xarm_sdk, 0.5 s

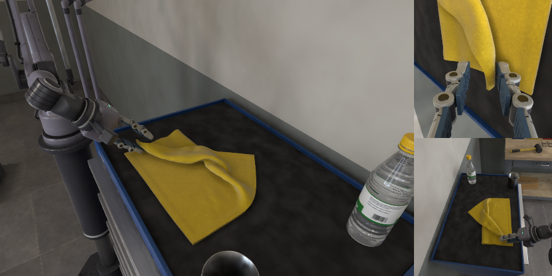R 315 -108 40, 49 51 -71, -49 -51 -71, 30. Camera 584 -611 424, -16 81 -56, 98 20 2
arm.set_servo_cartesian([315.0, -107.5, 39.5, -135.0, -0.2, -44.0])
arm.set_gripper_position(244)

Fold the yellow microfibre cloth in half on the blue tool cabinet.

arm.set_servo_cartesian([307.9, -115.5, 33.6, -135.0, -0.2, -43.5])
arm.set_gripper_position(37)
